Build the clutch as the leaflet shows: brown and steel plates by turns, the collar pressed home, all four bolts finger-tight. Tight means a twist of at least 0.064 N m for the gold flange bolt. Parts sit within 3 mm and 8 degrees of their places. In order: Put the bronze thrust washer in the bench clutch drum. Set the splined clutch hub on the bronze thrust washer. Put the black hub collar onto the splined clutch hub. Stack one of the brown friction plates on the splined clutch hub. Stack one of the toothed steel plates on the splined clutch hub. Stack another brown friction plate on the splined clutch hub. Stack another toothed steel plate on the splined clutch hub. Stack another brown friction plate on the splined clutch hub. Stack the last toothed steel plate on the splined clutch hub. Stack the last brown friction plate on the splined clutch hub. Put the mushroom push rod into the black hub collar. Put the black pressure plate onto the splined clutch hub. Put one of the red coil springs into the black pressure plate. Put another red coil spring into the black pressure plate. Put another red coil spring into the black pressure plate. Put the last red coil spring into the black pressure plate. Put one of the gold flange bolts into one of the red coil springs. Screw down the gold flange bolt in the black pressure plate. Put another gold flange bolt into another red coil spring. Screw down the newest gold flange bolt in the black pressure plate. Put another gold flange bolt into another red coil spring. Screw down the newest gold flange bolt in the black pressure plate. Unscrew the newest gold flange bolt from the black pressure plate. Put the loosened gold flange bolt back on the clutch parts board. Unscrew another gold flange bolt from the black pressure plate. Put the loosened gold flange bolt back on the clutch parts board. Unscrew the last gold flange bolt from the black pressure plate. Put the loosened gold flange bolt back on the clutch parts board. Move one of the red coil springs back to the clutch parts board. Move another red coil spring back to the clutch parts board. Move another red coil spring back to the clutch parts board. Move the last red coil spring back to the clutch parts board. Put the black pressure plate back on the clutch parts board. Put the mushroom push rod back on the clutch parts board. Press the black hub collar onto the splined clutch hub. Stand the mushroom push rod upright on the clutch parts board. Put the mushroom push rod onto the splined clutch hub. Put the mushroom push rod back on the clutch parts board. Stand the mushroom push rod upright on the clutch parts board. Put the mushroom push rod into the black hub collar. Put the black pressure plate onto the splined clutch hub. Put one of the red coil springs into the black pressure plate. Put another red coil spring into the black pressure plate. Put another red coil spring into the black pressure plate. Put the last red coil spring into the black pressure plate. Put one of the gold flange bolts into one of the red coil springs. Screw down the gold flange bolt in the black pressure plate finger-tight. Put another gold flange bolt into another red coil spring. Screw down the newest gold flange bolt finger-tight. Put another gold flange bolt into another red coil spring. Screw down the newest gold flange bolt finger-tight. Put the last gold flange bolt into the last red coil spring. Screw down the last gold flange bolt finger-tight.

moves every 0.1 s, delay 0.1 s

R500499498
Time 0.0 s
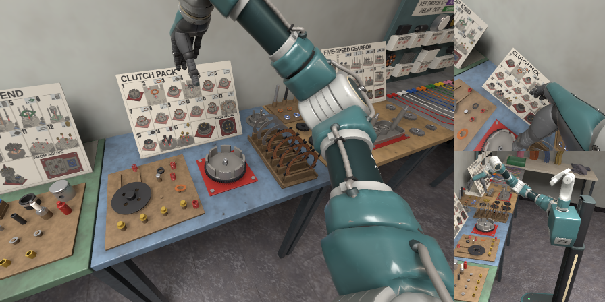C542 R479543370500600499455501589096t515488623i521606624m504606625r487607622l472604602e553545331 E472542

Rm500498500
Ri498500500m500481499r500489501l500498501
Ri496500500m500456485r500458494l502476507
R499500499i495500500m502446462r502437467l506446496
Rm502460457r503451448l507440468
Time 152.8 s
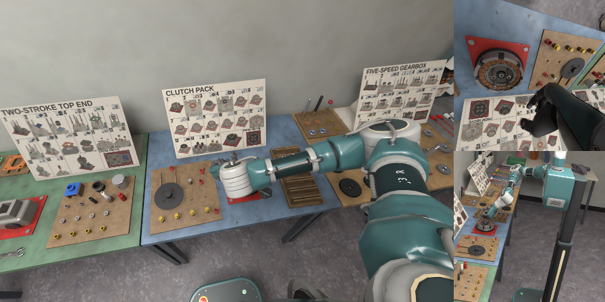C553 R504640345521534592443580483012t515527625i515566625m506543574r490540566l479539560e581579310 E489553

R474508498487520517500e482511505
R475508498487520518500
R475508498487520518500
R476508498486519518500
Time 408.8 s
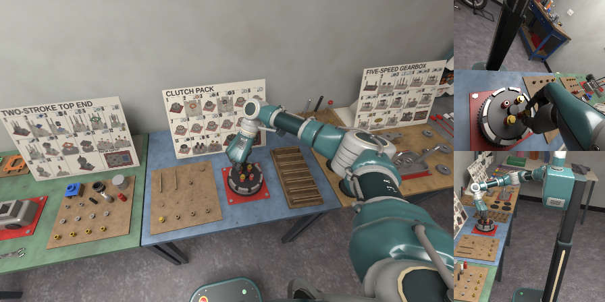C553 R517655347501600500433501425004t515534625i516561625m506545562r490542556l478542551e576587309 E489553

R498499499501556501500t500497500
R498499499501553501500t500497500i499501500m500500502r500500501l500499501
R498499499501549501500m500499506r500498503l501497503
R498499499501545501500r500499506l500499504
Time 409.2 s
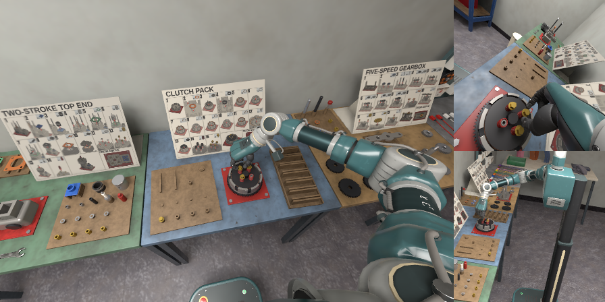C553 R516655348502600500400502504010t515530625i516565626m507545565r490541557l478541552e596586295 E489553

R498499498501542501500m500497505r500499504l501498504
R498499497501540501500m500499504l501499505e511512480
R498499498501540501500m500499504r500500502e504530474
R498499498501542501500r500500502e494542471
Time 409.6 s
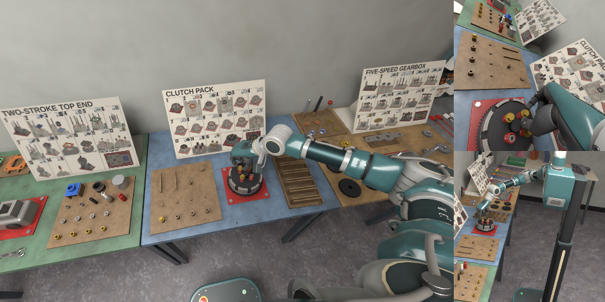C553 R516655347501600499420501561009t515530625i515565626m507543571r490540562l479539558e600591287 E489553

R498499500501544500500m500500502r500500502l500500502e484548472
R499500500501550500500m500501502r500500502
R500501500501555500500r500500502
R500500500501557499500r500500502
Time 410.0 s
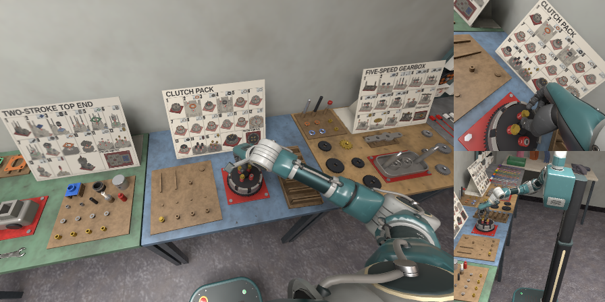C553 R516655348499600499480501598009t515530625i515564626m507543574r490540565l479539559e591610278 E489553

R499500499501552499500
R499500498501532499500
hold
hold
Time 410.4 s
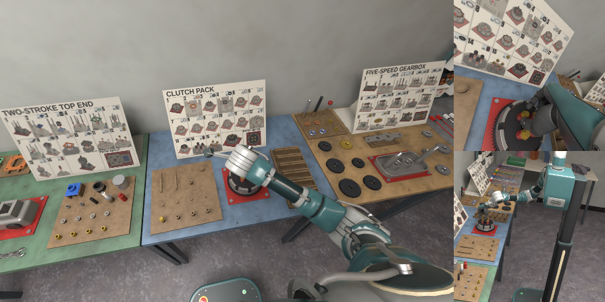C553 R517655348500600501529500596009t515530625i515564626m507543574r490540566l479539560e579619277 E489553

hold
R498500499499499499500t500504500i500496500
R498500498499497500500t500506500i500495500
R498500498500495500500i500495500
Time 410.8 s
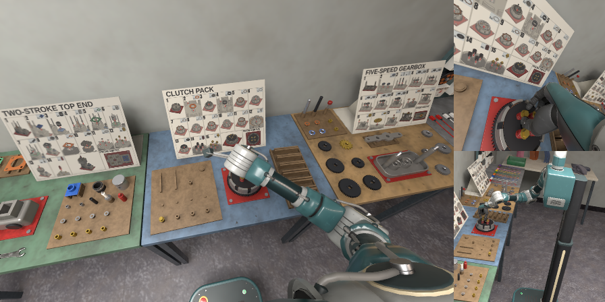C553 R516656348500600500528500596006t515531625i515562626m507543574r490540566l479539560e578620278 E489553

R499500498500492500500t500505500i501494500
R500499499500483500500t500500499i501494500
R500500499500471500500t500503499i500497499
R499500499500458500500t500508497i501493497m500500499r500500499l500500499
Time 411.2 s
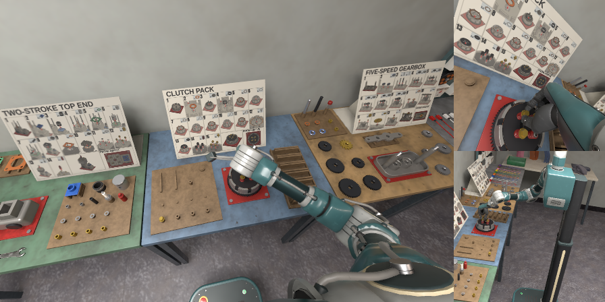C553 R516656348500600500509500600002t515534625i516558626m507543574r490540566l479539560e582617277 E489553

R499500498500450500500t501513496i502490495m500500497r500500497l501500497
R499500498500449500500i502489496
R499500498499452500500m500500497r500500497l501501497e524460518
R499500499499455500500i502488496m500500497r500500497l501500497e517458524
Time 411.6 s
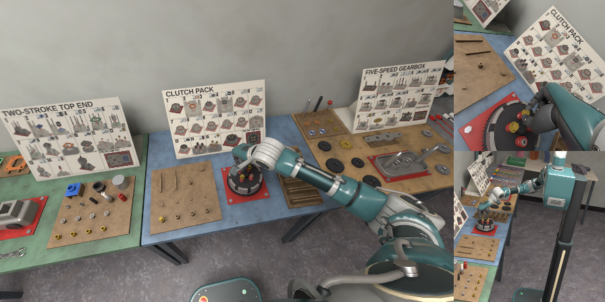C553 R516656347501600500435501576000t515536624i516559625m507543571r490540563l479539556e597600282 E489553

R500500499499458501500m500500497l500500498e509460526
R500500499499460501500m500500497r500500497l500500498
R500500499500460500500
R499500498500458500500m500500497r500501497l500501498
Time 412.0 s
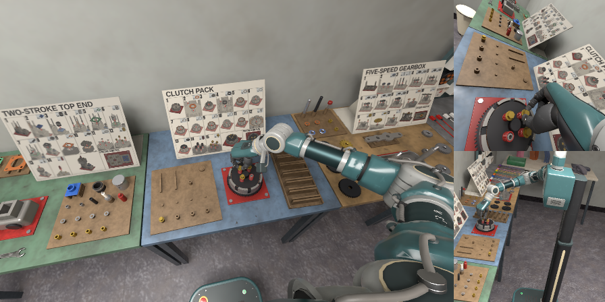C553 R516656348501600500403501525000t516536624i516558625m507544567r490540559l479539554e598590291 E489553

R499500498499456500500
R499500499499451500500m500500497l500501498
R499500499499447500500r499501499
R500500498499445500500e458497531
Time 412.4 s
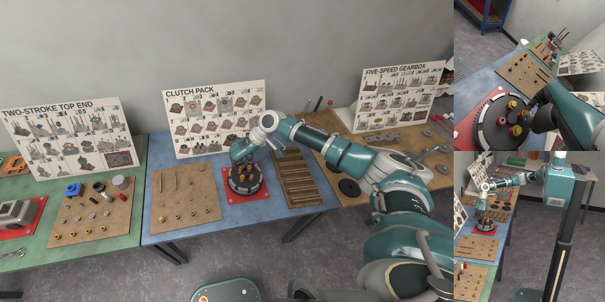C553 R516656347500600500410500456000t516536624i516558625m507544564r490541557l479541552e586591300 E489553

R500500498499444499500m500501499r499501499l500501499
R500499499500444498500e455489529
R500499499500452499500
R500499499500472499500r500501499
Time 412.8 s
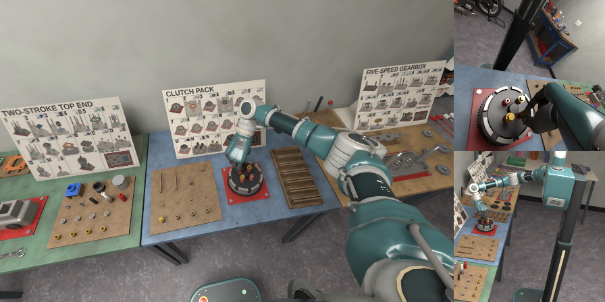C553 R516655347500600500468500405000t515536624i516558625m507545563r490542556l478542551e570587311 E489553

hold
hold
hold
hold
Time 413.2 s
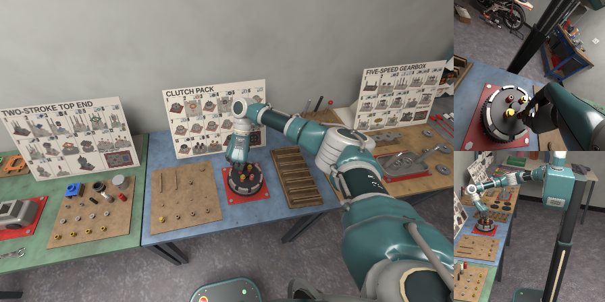C553 R516655347500600500476500403000t515536624i516558625m507545563r490543556l478542551e568587312 E489553

R499500499500503500500t500507498i501492498
R500500499500509500500t500502500i500498500
R500499498500527500500t500499500i500501500
R500499498501546500500t501499500e535504483
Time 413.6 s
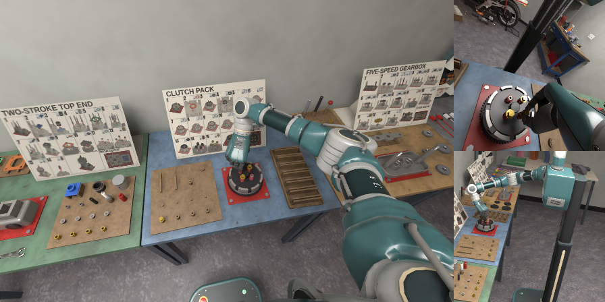C553 R516655347500600500465500406002t515535624i516559626m507545563r490543556l478542551e569588312 E489553

R500499499501555500500t501498500i500502500
R499498499501556501500t501498500i500503500
R498499499501557501500t500497500i499503500e543499471
R498499499501556501500i499503499
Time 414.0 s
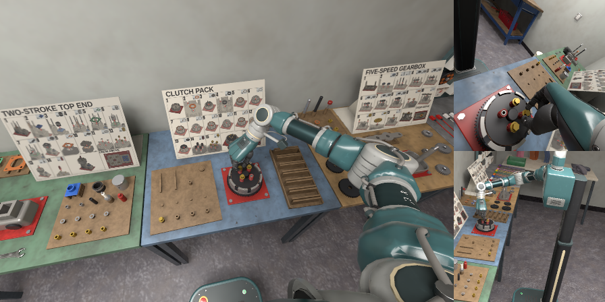C553 R516655347502600500405501469007t515532624i516562626m507545563r490543556l478542551e589589299 E489553

R499499499501550501500i500501500m500500502r500499502l500499501
R498498499501544501500t500499500i500501500r500499504l500499503
R498499498501541501500t500499500m499499507r500498507l501498506e516501482
R498499498501540501500m499499504r500499506e509516478
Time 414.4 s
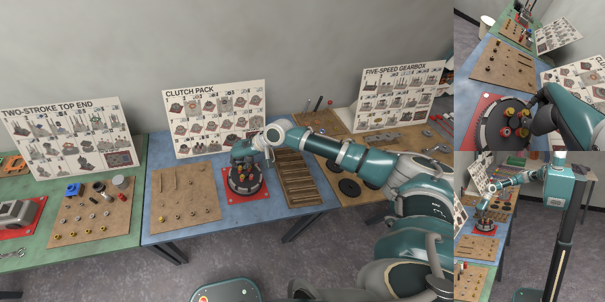C553 R516655347501600499407502536009t515531624i515564626m507544566r490541560l478540554e600587290 E489553

R498499498501540501500t500499500r500500504l500500502e501530474
R497499498501543500500m500499504r500500502l500500502e490544471
R498499500501550500500r500500502e477553470
R500499500501555500500r500500502
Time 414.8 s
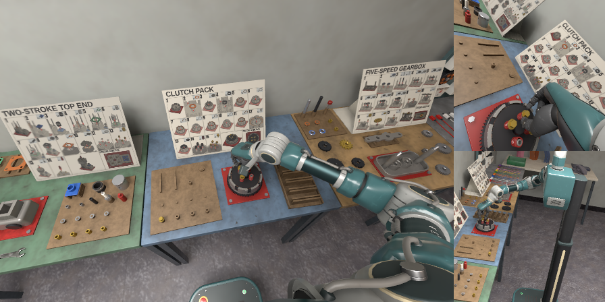C553 R515655347500600499448501585009t515530624i515565626m506542572r490540564l478539558e595605279 E489553

R501500500501557499500m500501502r500500502l501500502
R500500500501558499500
R499501499501558499500m500501502
R498501498500546499500
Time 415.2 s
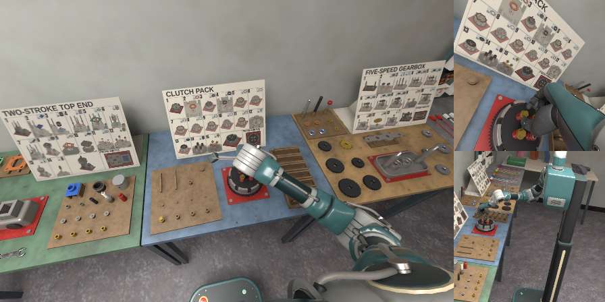C553 R516655348499600500529500596009t515530624i515564626m506543574r490540566l479539559e576622275 E489553

R498500497500524499500
hold
hold
hold
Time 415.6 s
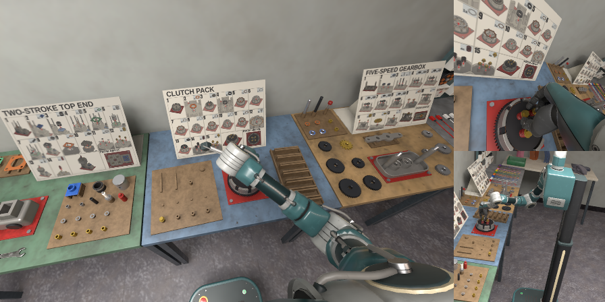C553 R517656347500600500549500587009t515530624i515564626m506544574r490540566l479539559e569625276 E489553

R498500499499499499500t500505500i500494500
R498500499499497499500
R499499499500495500500t500505500i501494500
R500499499500492500500t500504500i501494500
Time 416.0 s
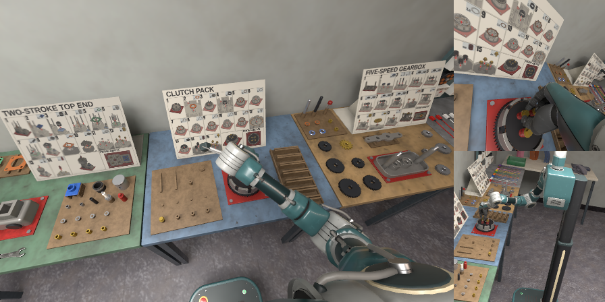C553 R516656348501600500545500589003t515534625i516559626m506544574r490540566l479539559e570624276 E489553

R500500499500483500500t500501499i500497499
R499500499500471500500t501505498i501494498m500500499r500500499l500500499e533485500
R499500499500457500500t501510497i502491496m500500497r500500497l500500497
R499500499499446500500t500512497i502489496
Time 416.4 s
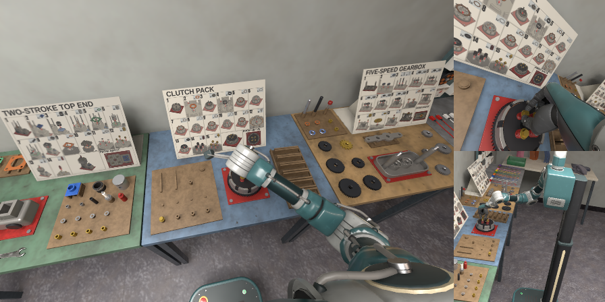C553 R516656348501600500515500599001t516534624i516558626m506544574r490540566l479539559e577621276 E489553

R499500498499443500500m500500497r500500497l501500497
R499499498500444501500i501489496m500500497r500500497e538455515
R499499498500449501500m500500497l501501498
R500500499499454501500t502510496m500500497r500500497l500500498
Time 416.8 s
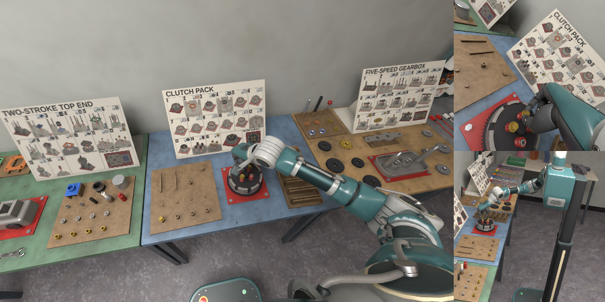C553 R516655347502600500431501573000t515535624i516557625m506544569r490540561l479540555e597601281 E489553

R500500499499457501500
R500500499499457501500m500500497r500501497l500500498
R500500499499456500500
R500500499499453500500m500500497r500501498l500501498
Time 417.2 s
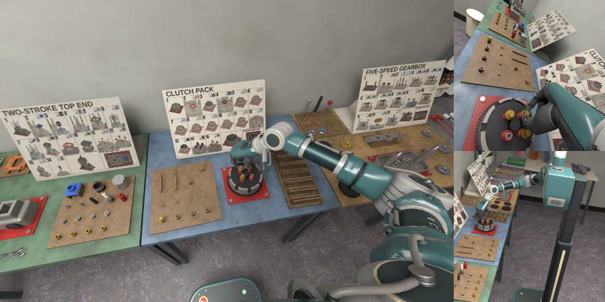C553 R516655348501600500401501517000t516535624i516557625m507544566r490541558l479540553e596595289 E489553

R499500498499447500500
R499499498499454500500m500500497r500501498l500501499
R499499499499475500500
hold
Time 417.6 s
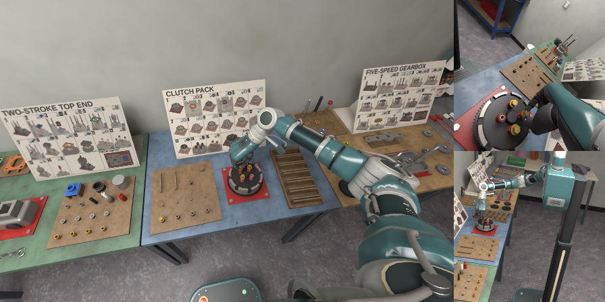C553 R516655347500600500409500459001t516535624i516557625m507544563r490542556l478541551e586596297 E489553

R500499498500499500500
hold
hold
Rt501509498i502490497m500501500r499501499l500501500
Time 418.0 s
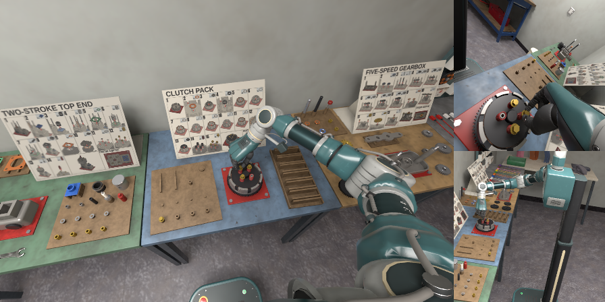C553 R516655347500600500409500458000t515535624i516557625m507544563r490542556l478541551e585596298 E489553

R499499499
R499497499i502491497
R500496499i501491497
R500495499t501508497
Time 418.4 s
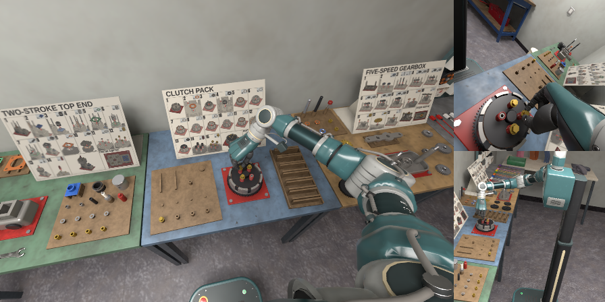C553 R516654347500600500409500458001t515535624i517557626m507545563r490543556l478542551e586595298 E489553

R499495498
R499494499i501492497
R499493499t501508498
R499493499
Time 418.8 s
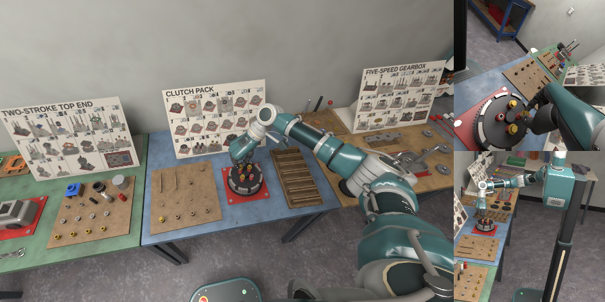C553 R516652347500600500409500458001t515535624i516557625m507545563r489543556l478542551e586595298 E489553

R499494499
R499494499
hold
hold
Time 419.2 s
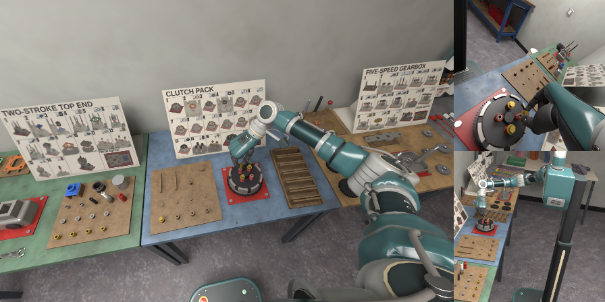C553 R516650347500600500409500458002t515535624i516557625m507545563r489543556l478542551e586594298 E489553

hold
R491497493500505500500
R482495487500511500500
R473496480500517500500
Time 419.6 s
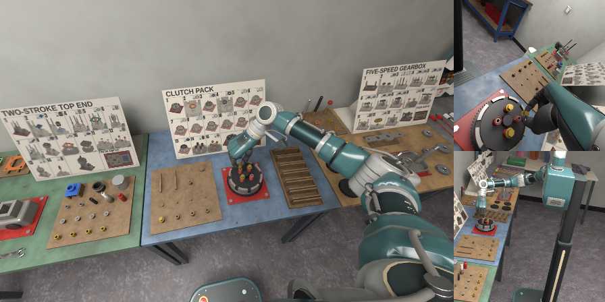C553 R512649345500600500406500465002t515535624i516557625m507545563r489543556l478542551e587595297 E489553

R466499475500521500500
R462504472501524500500
R460507471501525500500
R459509470500525501500
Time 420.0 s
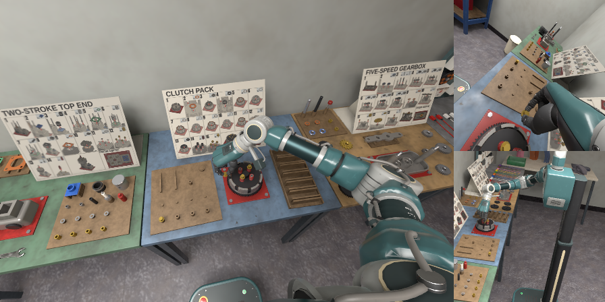C553 R499650336501600500400501494002t515535624i516557625m507545563r489543556l478542551e589597294 E489553

R459508470500525501500
R459508470500525501500
R459508471500526501500
R459509471500526501500
